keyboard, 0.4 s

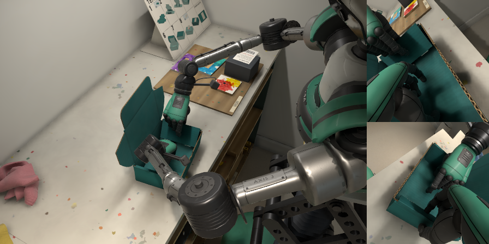R 12 850 834, 2 100 6, -35 7 -93, 11, tips 15 29 123, 16 65 125, 6 45 64, -10 42 57, -22 41 52. L -30 893 705, -1 100 1, -35 0 -94, 40, tips 15 -12 120, 14 -91 121, 6 -44 74, -10 -40 66, -22 -39 60. Base. Camera 906, 2 70 72, 100 -2 0

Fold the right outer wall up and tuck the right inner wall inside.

R> d2 f3 w2 k14 j5 x11 index 0 -2 1 middle 0 0 -1 ring 0 1 -1 L> x17 thumb -1 2 0 index 1 2 -1
